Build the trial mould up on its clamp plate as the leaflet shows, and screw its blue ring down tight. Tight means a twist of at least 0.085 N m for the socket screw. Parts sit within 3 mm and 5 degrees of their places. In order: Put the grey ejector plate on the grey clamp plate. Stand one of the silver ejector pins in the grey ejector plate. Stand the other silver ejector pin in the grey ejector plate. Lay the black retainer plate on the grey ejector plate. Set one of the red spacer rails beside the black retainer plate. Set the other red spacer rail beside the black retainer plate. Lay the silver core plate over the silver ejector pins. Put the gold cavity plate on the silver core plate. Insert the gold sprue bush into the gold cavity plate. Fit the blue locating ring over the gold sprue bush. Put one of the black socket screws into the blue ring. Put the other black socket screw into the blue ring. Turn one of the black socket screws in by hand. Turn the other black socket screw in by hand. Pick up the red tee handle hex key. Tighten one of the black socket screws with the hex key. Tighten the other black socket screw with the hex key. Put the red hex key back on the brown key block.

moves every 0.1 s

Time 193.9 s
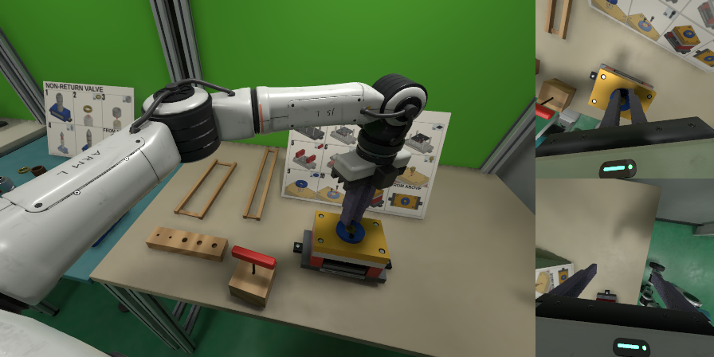C540 R620577294499600500478500402128e629526221 L548602331500600500589500545018e474538320

L500500500500441500500
L500500500500444500482
L500500500500455500500
L501500500500469500500
L500500500500489500500
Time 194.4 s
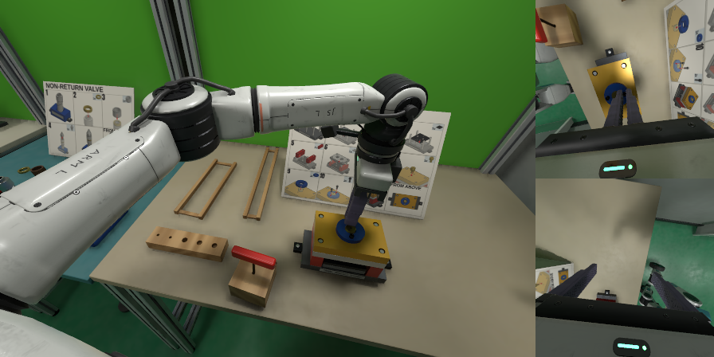C540 R620577294500600500478500402128e629526221 L548602330500600501529499596008e474538320

L500500500500509500500
L500500500500532500500
L500500500500549500500
L500500500500557500500
L500500500500559500500
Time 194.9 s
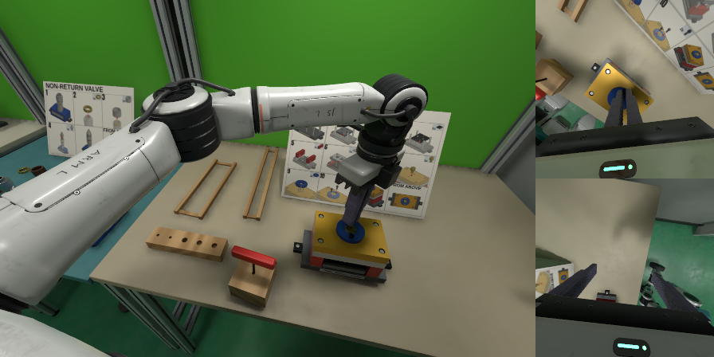C540 R620577294499600500478500402128e629526221 L548602331500600501587499549008e474538320

L500500500500559500500
L500499500500559500500
L500499500500559500500
L500499500500559500500
L499499500500559500500
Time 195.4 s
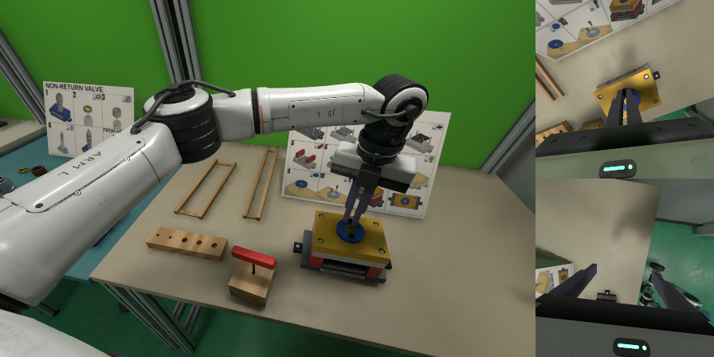C540 R620577294499600500478500402128e629526221 L548602331501600500583499444008e474538320

L499499500500559500500
L499499500500559500500
L499499500500559500500
L499499500500559500500
L499499501500559500500
